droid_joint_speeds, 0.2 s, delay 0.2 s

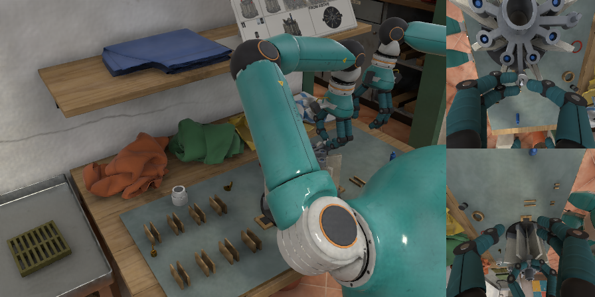R joints 102 94 -52 117 119 -90 -128, 428 -252 193, 0 26 -97, -100 0 0, 53, tips 0 -36 145, 12 35 146, -12 35 146. L joints 153 26 -98 89 -56 80 81, 407 -100 180, 6 10 -99, 99 -9 6, 11, tips 0 18 130, 12 -12 131, -12 -8 131. Torso joints 379. Base. Camera -257 574 753, 74 -41 -53, -51 -86 -6

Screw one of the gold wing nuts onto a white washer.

[0.00, 0.00, 0.00, 0.00, 0.00, 0.00, 0.00, 0.57, 0.000, 0.000, 0.000, 0.000, 0.000, 0.000, 0.000, 0.000, 0.000, 0.00, 0.00, 0.00, 0.00, 0.00, 0.00, 0.00, 0.76, 0.000, 0.020, 0.004, 0.000, -0.027, 0.000, 0.000, -0.048, 0.000, 0.000, 0.000, 0.000, 0.00]
